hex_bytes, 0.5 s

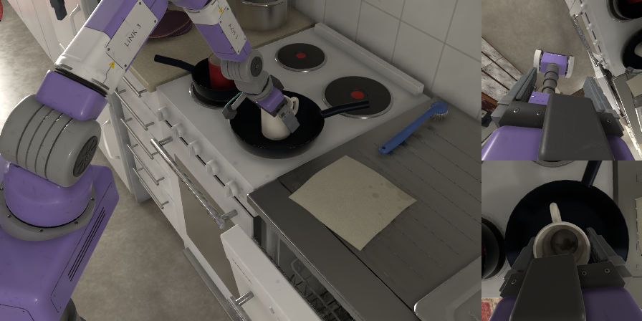R 75 772 966, 39 87 31, 62 0 -78, 94. L -345 497 978, 0 100 0, 98 0 -19, 94. Camera 1723, -2 69 72, 100 2 0

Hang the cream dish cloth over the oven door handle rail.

7F57FD793800800800000800800800800800800000
